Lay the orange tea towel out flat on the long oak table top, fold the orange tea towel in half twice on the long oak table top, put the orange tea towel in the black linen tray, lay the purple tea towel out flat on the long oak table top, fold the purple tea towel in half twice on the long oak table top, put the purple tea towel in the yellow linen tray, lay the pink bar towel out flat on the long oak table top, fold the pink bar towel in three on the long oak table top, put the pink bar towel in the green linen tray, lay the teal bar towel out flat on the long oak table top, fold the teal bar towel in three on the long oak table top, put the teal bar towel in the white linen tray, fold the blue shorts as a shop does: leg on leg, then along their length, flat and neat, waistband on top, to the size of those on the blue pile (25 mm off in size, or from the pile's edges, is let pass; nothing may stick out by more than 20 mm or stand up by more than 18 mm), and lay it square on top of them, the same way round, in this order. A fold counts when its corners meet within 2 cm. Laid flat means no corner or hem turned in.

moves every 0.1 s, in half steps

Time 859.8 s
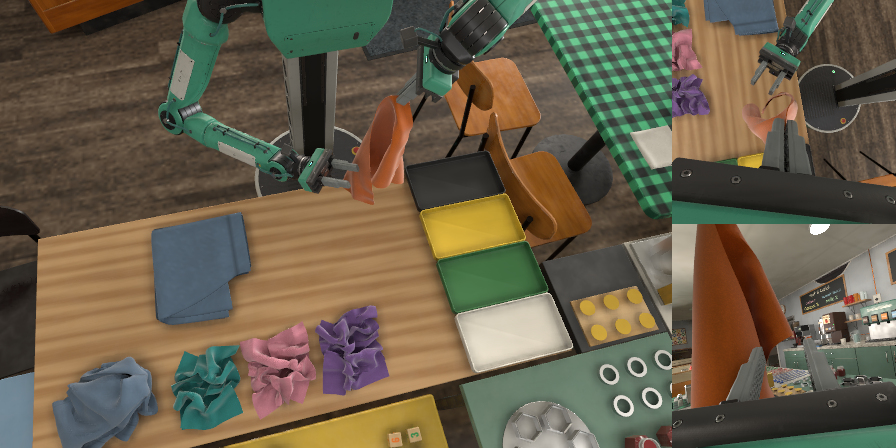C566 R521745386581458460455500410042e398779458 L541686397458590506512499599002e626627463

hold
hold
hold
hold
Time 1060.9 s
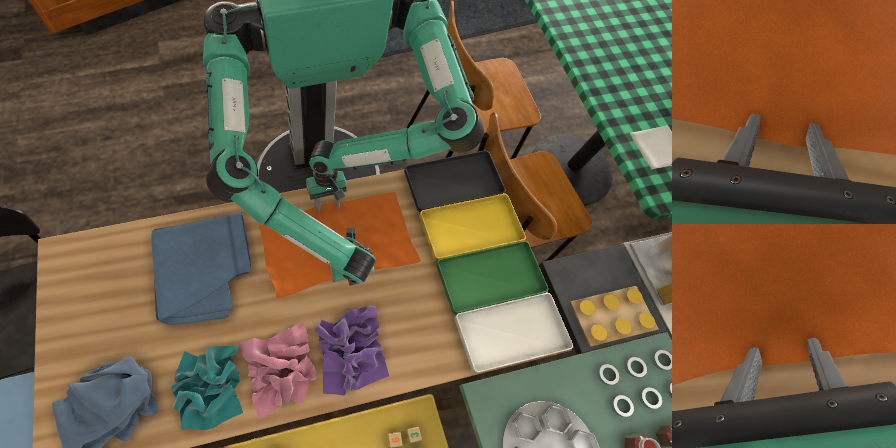C566 R520824351493597525597500526050e449731380 L507824402507597475403500474050e583725410

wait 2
R500504502
hold
R500504502500500500497 L502508502500500500497
L502508502500500500496
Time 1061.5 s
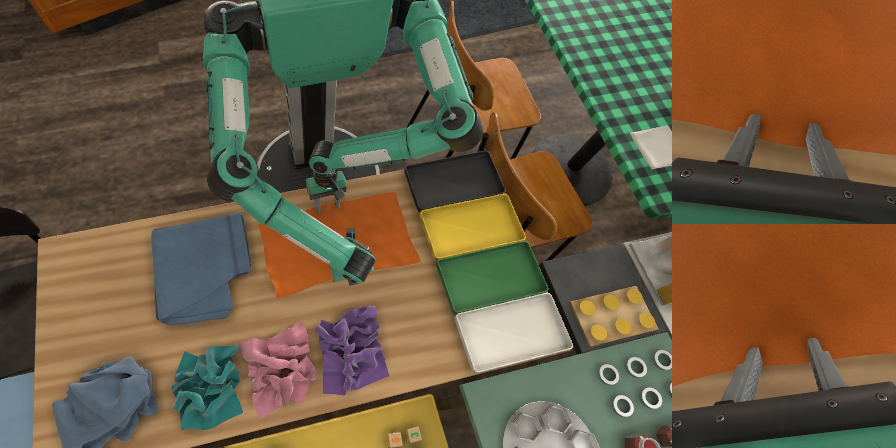C566 R520824351493597524597500526047e450732380 L507824403507597475403500474047e583725410

R500504502500500500497
L502508502500500500497
R500504502500500500497
L502508502502500500497
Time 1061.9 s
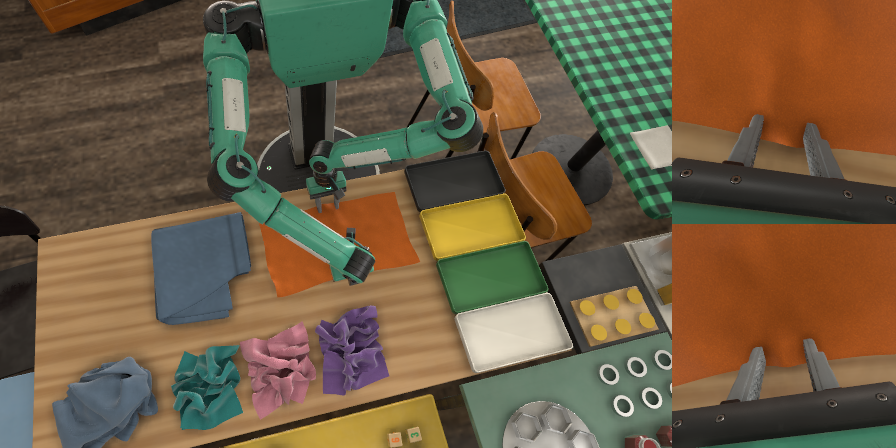C566 R520824351494597524597500526041e450732380 L507824403507597475403500474044e583725410

R500504502500500500497
L500508502500500500497
R498504504500500500497
L502508502500500500497
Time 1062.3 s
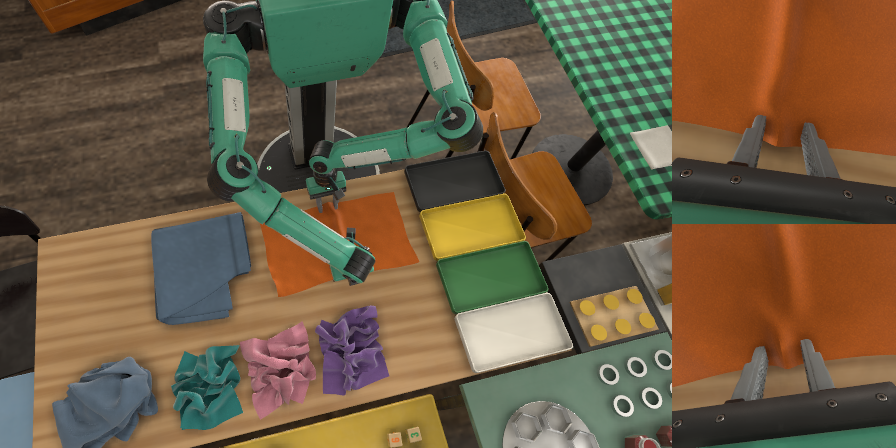C566 R520824351494597524597500526036e450732380 L507824403507597475403500474039e583725410

R500504502500500500497
L502508502500500500497
R500504502500500500497
L502508502502498500497
